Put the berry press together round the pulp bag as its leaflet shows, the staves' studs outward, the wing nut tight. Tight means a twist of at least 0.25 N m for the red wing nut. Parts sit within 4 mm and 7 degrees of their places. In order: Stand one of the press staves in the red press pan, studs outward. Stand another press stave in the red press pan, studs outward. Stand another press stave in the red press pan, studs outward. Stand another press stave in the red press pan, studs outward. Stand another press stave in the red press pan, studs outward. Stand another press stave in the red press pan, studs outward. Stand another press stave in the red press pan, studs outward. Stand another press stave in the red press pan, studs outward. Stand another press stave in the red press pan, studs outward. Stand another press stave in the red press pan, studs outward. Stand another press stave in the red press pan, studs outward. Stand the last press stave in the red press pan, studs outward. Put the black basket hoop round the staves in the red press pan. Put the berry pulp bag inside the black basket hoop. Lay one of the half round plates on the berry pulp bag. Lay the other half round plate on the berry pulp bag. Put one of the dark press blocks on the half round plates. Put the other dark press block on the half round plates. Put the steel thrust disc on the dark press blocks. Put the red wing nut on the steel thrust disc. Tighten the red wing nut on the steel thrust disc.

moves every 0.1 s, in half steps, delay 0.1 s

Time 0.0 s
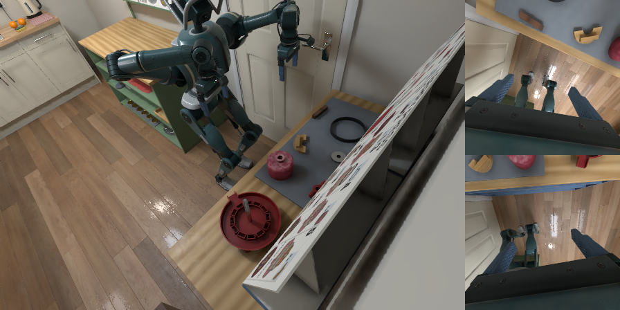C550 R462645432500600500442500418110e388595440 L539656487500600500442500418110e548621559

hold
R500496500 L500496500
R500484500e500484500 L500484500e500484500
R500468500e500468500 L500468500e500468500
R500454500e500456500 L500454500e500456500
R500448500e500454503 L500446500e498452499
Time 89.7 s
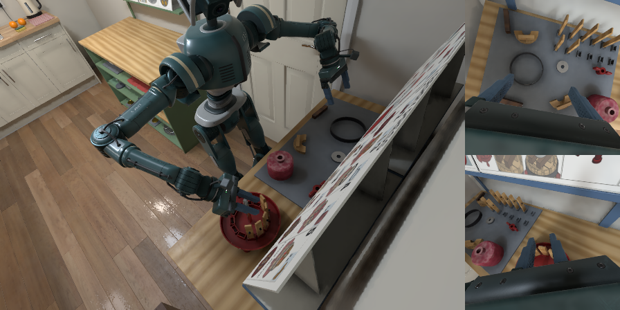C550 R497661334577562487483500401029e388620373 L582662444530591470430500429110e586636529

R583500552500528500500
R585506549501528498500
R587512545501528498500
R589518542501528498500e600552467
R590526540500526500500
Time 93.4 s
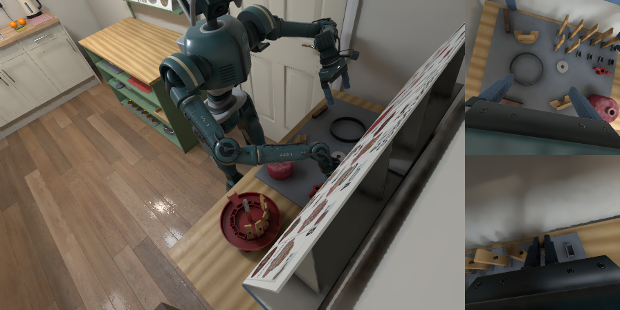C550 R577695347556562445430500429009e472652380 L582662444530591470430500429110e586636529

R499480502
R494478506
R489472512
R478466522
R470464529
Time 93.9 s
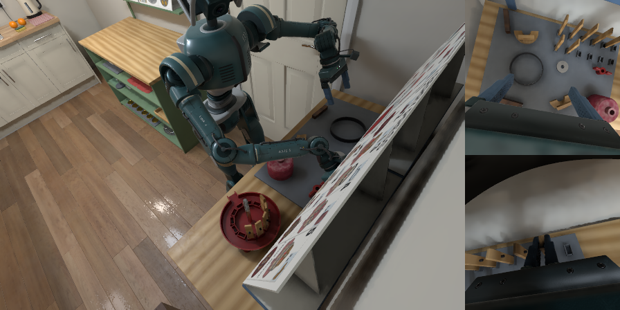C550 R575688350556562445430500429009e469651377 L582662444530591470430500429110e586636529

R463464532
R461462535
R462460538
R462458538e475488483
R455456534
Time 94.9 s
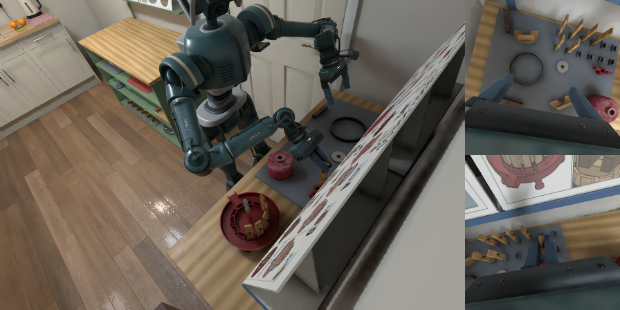C550 R548665361559562447433500426009e446645366 L582662444530591470430500429110e586636529

R415454467500490500500e401460476
R415454467500490500500
R414452465500492500500
R414454465500492500500
R415458463500492500500
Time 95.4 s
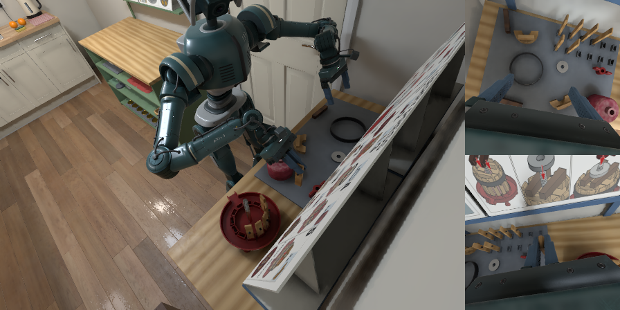C550 R525653353563561452439500421009e419635362 L582662444530591470430500429110e586636529

R413462462500490500500
R413468459499490502500
R412474456500492500500
R415484451500492500500
R417492448500492500500
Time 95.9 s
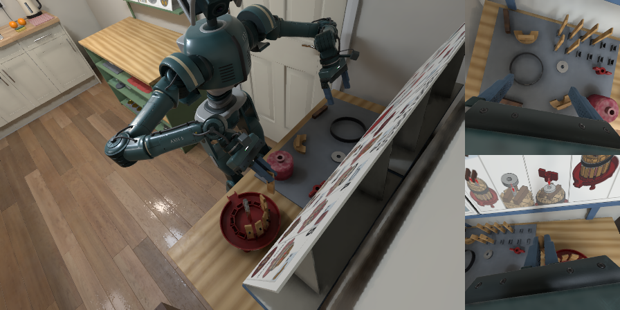C550 R502645342566562457446500416009e392621371 L582662444530591470430500429110e586636529

R417498448500492500500
R414504449500494500500
R418516451500494500500
R425532455502494501500e464472539
R444554468
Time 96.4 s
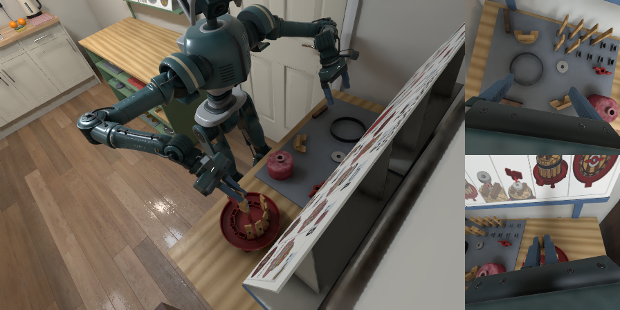C550 R481648329569562462451500413009e376609384 L582662444530591470430500429110e586636529

R466572483499496502500
R487582495499498502500
R500578500
R507576504
R507572504
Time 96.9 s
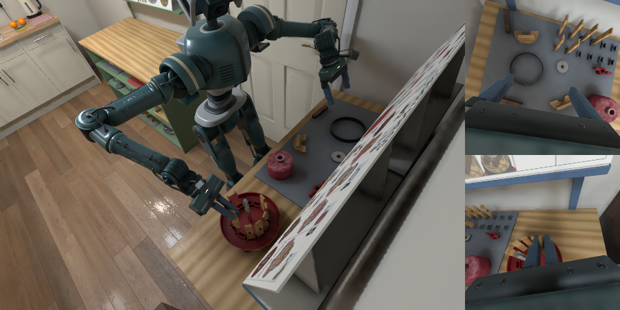C550 R477668327569562463453500412009e377610383 L582662444530591470430500429110e586637529

R505562503
R502548501
R500538500
R499530502
R501524503
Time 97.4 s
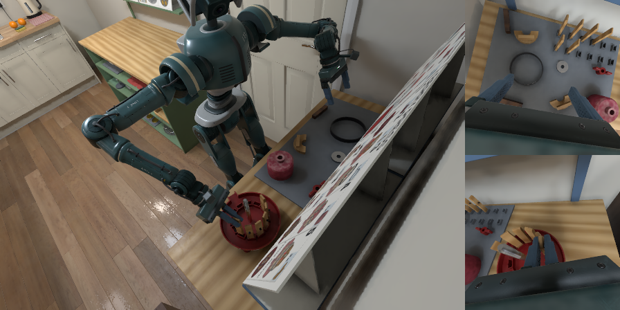C550 R478680327569562463452500412009e380614380 L582662444530591470430500429110e586637529

R501520503
R500510500
hold
hold
R500500500
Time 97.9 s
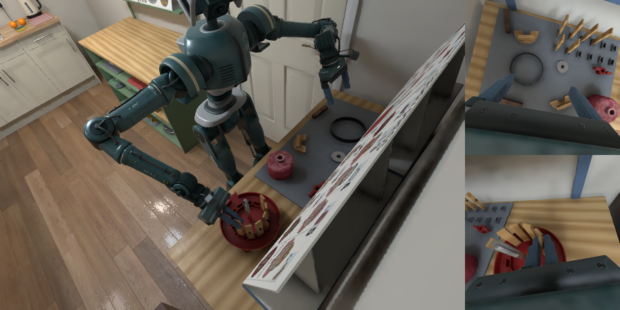C550 R478683327569562463452500412009e381615379 L582662444530591470430500429110e586637529

R499502497
R499506497
R501508498
R500510500
R500510500
R500508500
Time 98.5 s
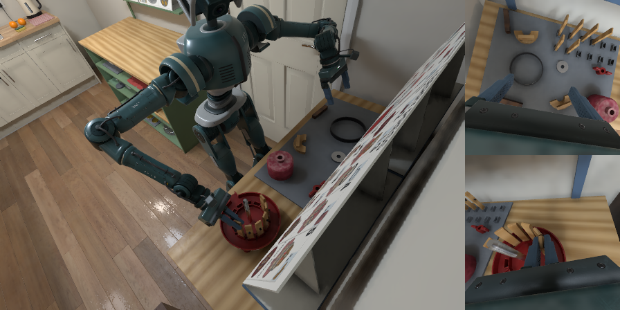C550 R478685327569562463452500412009e381616379 L582662444530591470430500429110e586637529

R500508500
R500510500
R500510500
R498508499
R498506499
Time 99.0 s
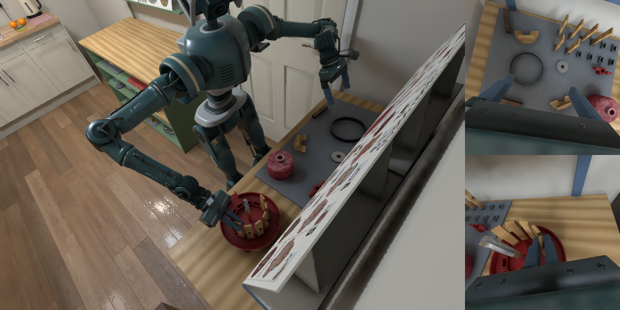C550 R478687327569562463452500412009e382616378 L582662444530591470430500429110e586637529

R498506499
R500504500
R500504500
R500504500
hold
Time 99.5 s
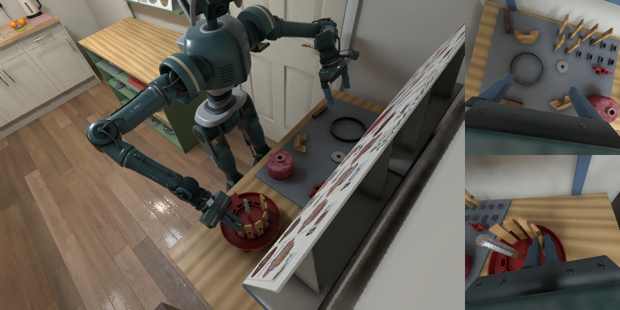C550 R478688327569562463452500412009e382617378 L582662444530591470430500429110e586637529

R500504500
hold
R500500500
hold
hold
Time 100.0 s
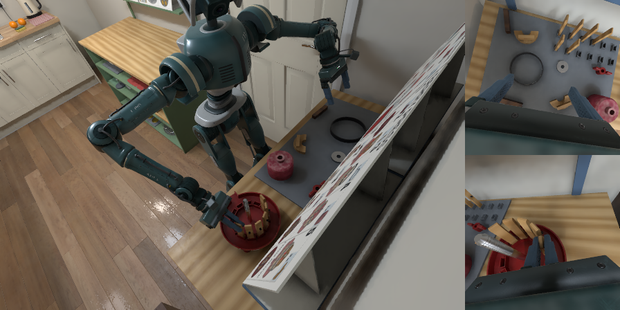C550 R478688327569562463452500412009e382617378 L582662444530591470430500429110e586637529

hold
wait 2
R500500500500500500515
R502500501500500500510
hold
hold
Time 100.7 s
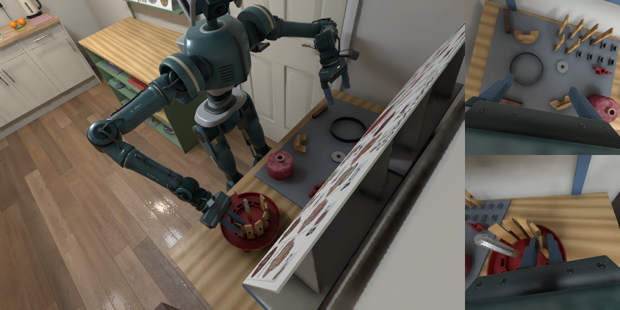C550 R478688327569562463452500412019e382617378 L582662444530591470430500429110e586637529

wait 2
R500492500
R500484500
R500472500
R500464500
R500458500
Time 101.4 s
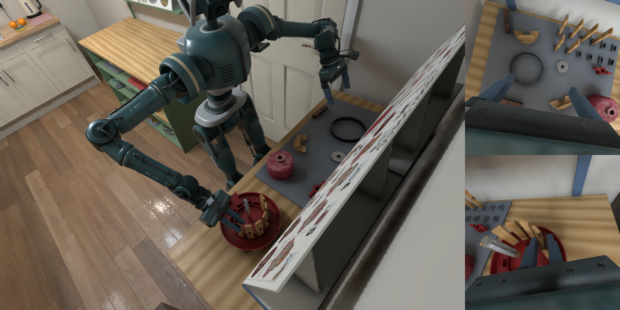C550 R478685327569562463452500412019e381616378 L582662444530591470430500429110e586637529

R502452501500498500505
R507442500
R515432502500500500506
R531428511500502500500
R546432524500504500500
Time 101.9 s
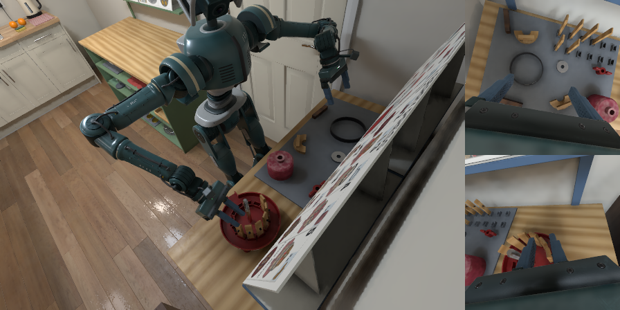C550 R480669327569562463453500412029e379612381 L582662444530591470430500429110e586637529

R565450540500506500500
R576472548500510500500
R585488553500510500500
R588496555499510497505
R587504557499510497500
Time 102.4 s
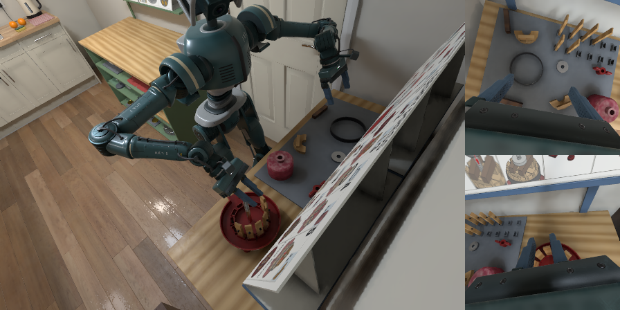C550 R499660339566562458447500415029e390622372 L582662444530591470430500429110e586637529

R588506555500510500500e594560457
R588510551500510500497
R589512549500508500500
R589518549500508500500
R589520546500508500507
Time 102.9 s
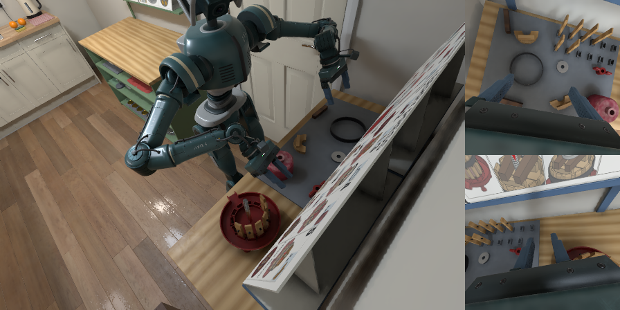C550 R522662352563562453440500420034e418638364 L582662444530591471430500429110e586636529

R589526542500506500500e610542501
R590530540500506500500e610534510
R590532540500506500500e607532518
R590530540500506500500e603530525
R590528540500506500500e601526533
